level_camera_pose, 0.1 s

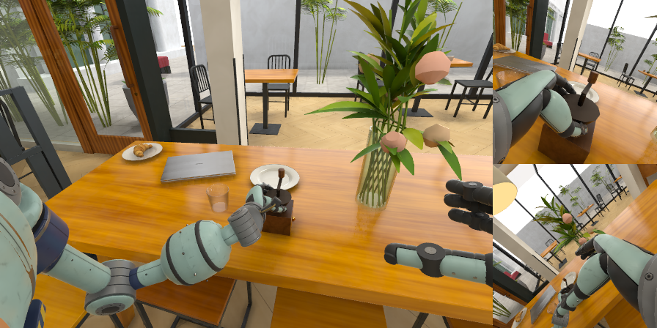R 159 158 160, -57 25 79, 81 -3 59, 96, tips 15 -12 123, 21 106 124, 4 106 125, -13 107 122. L 67 462 576, 66 58 48, 44 22 -87, 58, tips 15 -13 124, 21 -92 125, 3 -80 125, -13 -81 121. Camera 561, -3 50 87, 100 5 0
R540539290443525579581497559096t500500500i500500500m500500500r500500500 L517615394566558548544522413058t500500500i500500500m500500500r500500500

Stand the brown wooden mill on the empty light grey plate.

R540539290444525579581497559096 L517614394566558548544522413043t504457486i500528497m501513497
